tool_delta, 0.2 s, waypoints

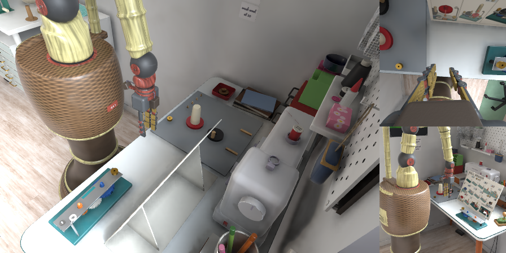R -107 682 655, -1 100 -1, -47 -1 -88, 38. Base. Camera 1542, 6 71 70, 100 -8 0

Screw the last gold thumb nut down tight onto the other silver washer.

R499464500501500481500
